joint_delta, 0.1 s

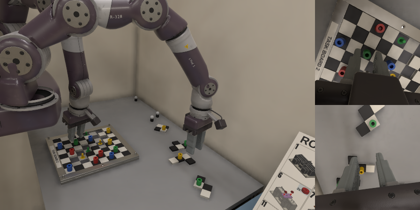R joints 18 52 19 72 0 37 -118, 513 -337 116, 0 1 -100, -99 -17 0, 34. L joints -54 18 71 82 -13 24 172, 209 16 59, -8 26 -96, 96 27 0, 27. Torso joints 816. Base. Camera 26 -783 533, 54 75 -39, 83 -56 7

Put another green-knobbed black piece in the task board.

R500500500501500499500500 L504487496511498506493507 B500500500
